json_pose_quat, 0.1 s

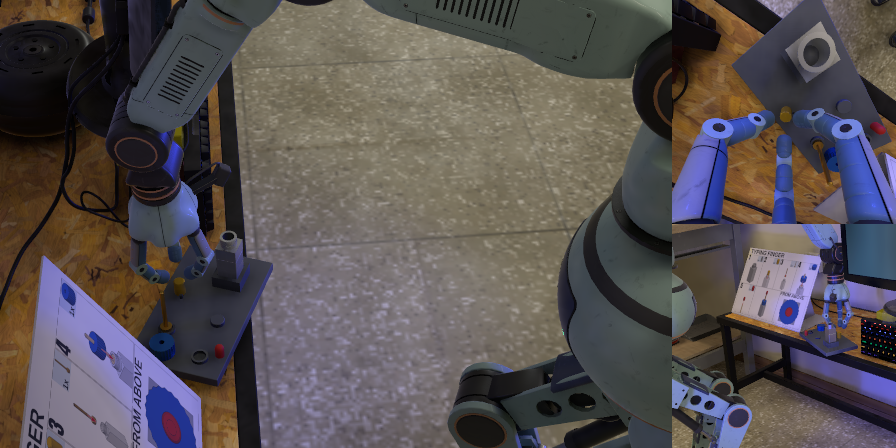R 533 -64 66, -3 -13 -99, -38 92 -11, 23, tips 0 -20 146, 17 10 146, -17 10 147. Camera 87 908 1102, 17 -72 -67, -97 -25 2
{"arm": {"position": [0.533, -0.064, 0.066], "rotation": [0.025, 0.191, -0.979, 0.063], "gripper": 0.023, "thumb": [0.000, -0.020, 0.146], "index": [0.017, 0.010, 0.146], "middle": [-0.017, 0.010, 0.147]}}

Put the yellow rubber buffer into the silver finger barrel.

{"arm": {"position": [0.533, -0.065, 0.051], "gripper": 0.025, "thumb": [0.000, -0.021, 0.146], "index": [0.018, 0.011, 0.146]}}
